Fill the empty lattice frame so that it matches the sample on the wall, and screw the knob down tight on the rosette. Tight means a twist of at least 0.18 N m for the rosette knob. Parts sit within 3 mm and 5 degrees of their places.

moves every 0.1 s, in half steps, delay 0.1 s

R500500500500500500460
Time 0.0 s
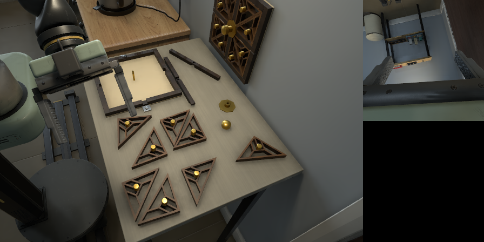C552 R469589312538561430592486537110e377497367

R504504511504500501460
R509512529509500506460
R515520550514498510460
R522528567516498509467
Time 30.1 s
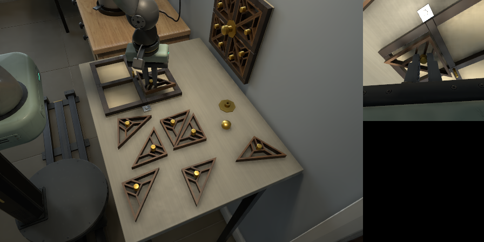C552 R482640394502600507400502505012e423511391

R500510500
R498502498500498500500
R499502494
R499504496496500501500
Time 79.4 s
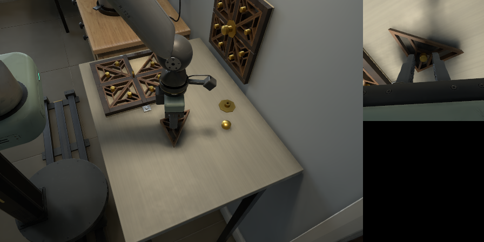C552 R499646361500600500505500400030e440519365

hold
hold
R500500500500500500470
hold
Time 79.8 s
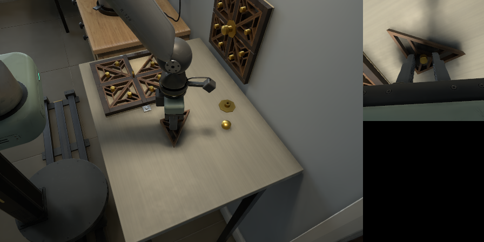C552 R499647361500600500505500400030e441519365

hold
hold
R500488500
R502470500
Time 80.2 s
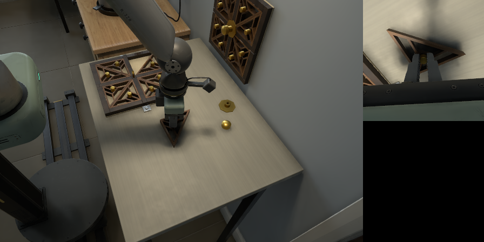C552 R499646361500600500505500400012e441519365

R494458513
R481460540500502498500
R469468565
R462478580
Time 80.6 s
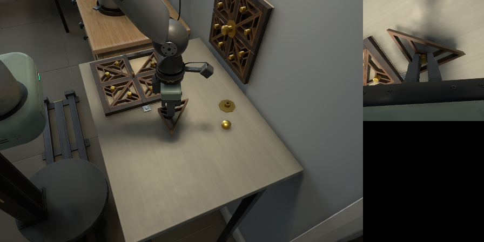C552 R497638367501600500504500400012e435515367

R461484586500502498500
R459488589
R457490589498502498500
R457492589
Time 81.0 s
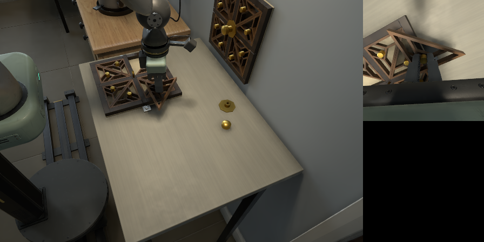C552 R488635386502600499503499400012e427510375

R457494589500502498500
R459494589
R459496589
R459498589500502498500
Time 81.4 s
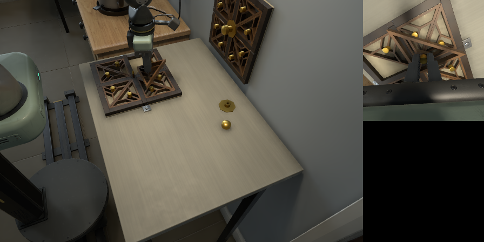C552 R478633406504600498502498400012e420508384

R461500586
R462500580500502498500
R469504565
R478508549500500498500
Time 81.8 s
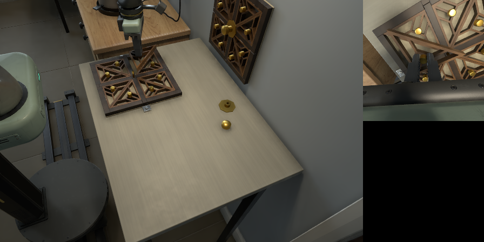C552 R469633424505600497500497400012e416508392

R487508529
hold
R500500500
hold
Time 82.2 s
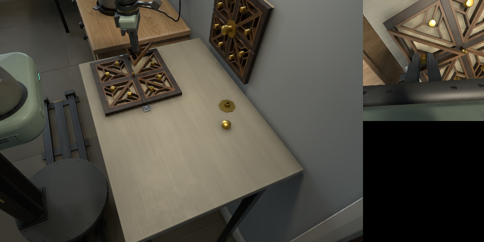C552 R467635429506600497500497400012e415508395

hold
R500516500
R500530500
R500532500
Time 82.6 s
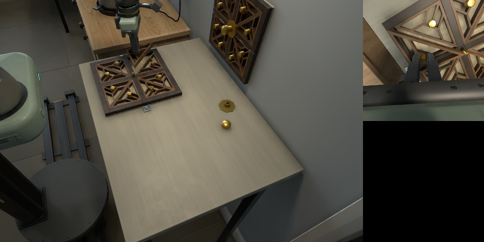C552 R467637429506600497500497400012e416509396

R500526500
R500516500
R500510500
R496504503
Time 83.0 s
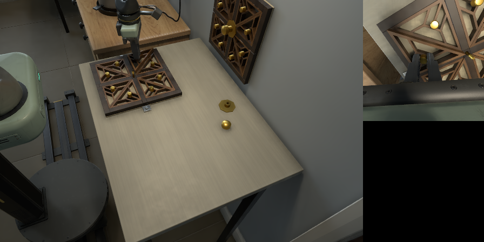C552 R467642429506600497500497400012e419511399

R494502503
R498504500503502504500
R500508502506500509500
R500512502504500509500
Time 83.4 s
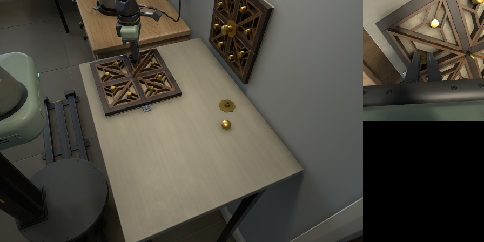C552 R467643429505600498500498400012e420512399

R500514502503500506500
R500512500503500504500
R500508500500500502500
hold
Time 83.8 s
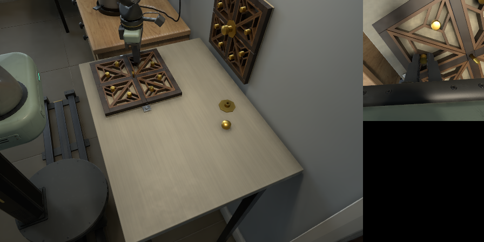C552 R467645429500600500500500400012e424514398

hold
R500502500500500500522
hold
R500502500
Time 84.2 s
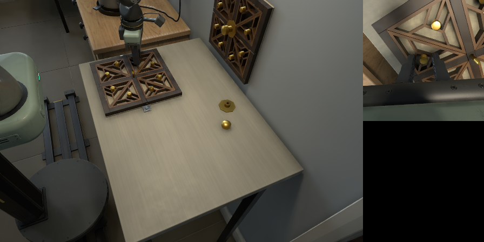C552 R467646429500600500500500400030e424514398

hold
R500496500
R500482500
R504468497
R525466483500496500500
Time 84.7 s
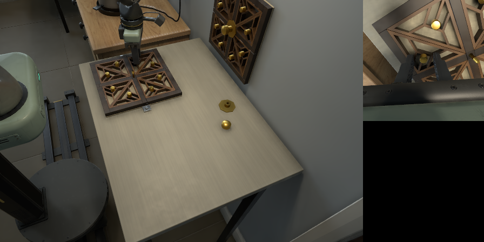C552 R467644429500600500500500400034e423513397

R551472468500492500500
R571480456500490500500
R578488449500488500500
R582494446500488500500
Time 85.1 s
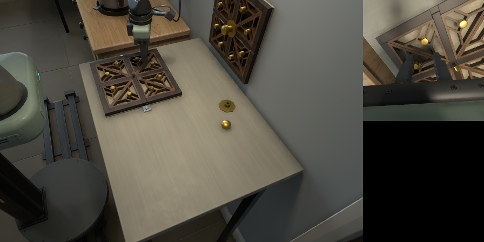C552 R477638423500600500505500400034e425512392

R582494446500488500500
R582496446500488500500
R582498446500488500500
R582500448500488500500
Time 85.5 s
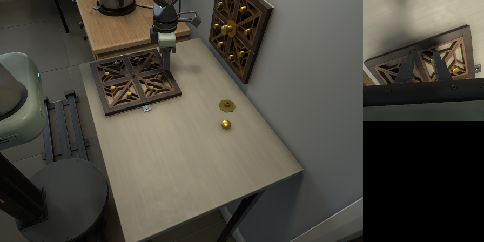C552 R495636411499600500515500401034e434516386

R582500448500488498500
R582502446500488498500
R582502446500488498500
R584506446500488500500
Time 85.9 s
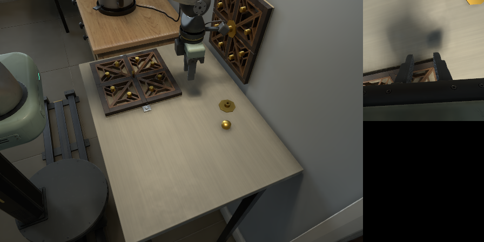C552 R513636400500600500524500403034e444523380

R582508446500488500500
R580510449500488498500
R575510452500488498500
R560516461500490500500
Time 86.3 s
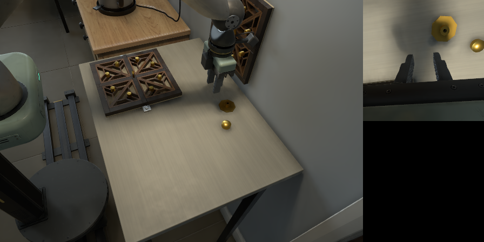C552 R532638388500600500533500406034e455534374

R544522472500494500500
R522530486500496498500
R508538497
R500538502
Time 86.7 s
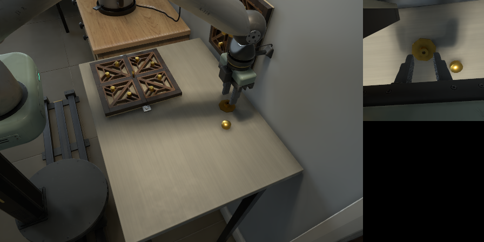C552 R542643381499600500538500408034e461544371

R500532500
R500516500
R500504500
hold
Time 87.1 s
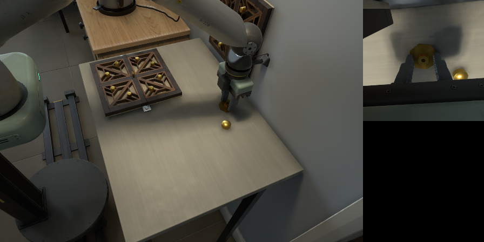C552 R542649381500600500539500408034e463547371

hold
R498500500500500500466
hold
R500500500
hold
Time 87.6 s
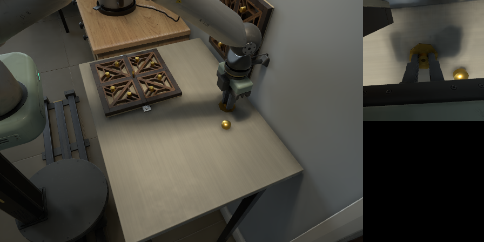C552 R541649381500600500539500408017e463547371

R500488500
R500470500
R485458505500496500500
R456460516500490500500
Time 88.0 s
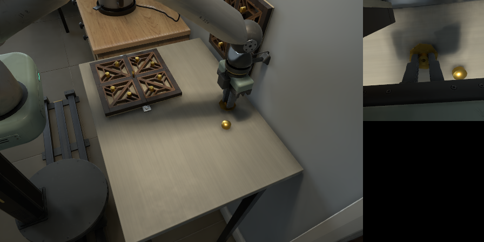C552 R541646381500600500539500408016e462545371

R430466527500486500500
R414474530500482500500
R406482531500480502500
R403486534500480502500
